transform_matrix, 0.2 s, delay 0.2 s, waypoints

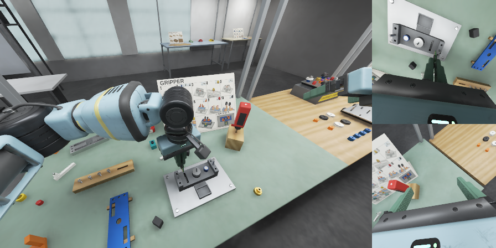R 517 -423 315, 71 -10 -70, -15 -99 0, 110. L 422 18 135, 1 0 -100, -47 88 -1, 5. Base. Head 0 40. Camera 191 0 489, 76 0 -64, 0 -100 0
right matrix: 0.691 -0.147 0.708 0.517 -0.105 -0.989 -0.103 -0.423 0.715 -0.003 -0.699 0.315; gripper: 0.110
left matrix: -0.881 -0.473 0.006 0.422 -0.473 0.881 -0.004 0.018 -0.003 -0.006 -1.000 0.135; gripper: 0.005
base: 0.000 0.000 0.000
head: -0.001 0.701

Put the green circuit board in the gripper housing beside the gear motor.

right matrix: 0.692 -0.146 0.707 0.518 -0.104 -0.989 -0.102 -0.422 0.715 -0.003 -0.699 0.315
left matrix: -0.923 -0.385 0.004 0.418 -0.385 0.923 -0.003 0.001 -0.002 -0.004 -1.000 0.102; gripper: 0.000
head: 0.001 0.702
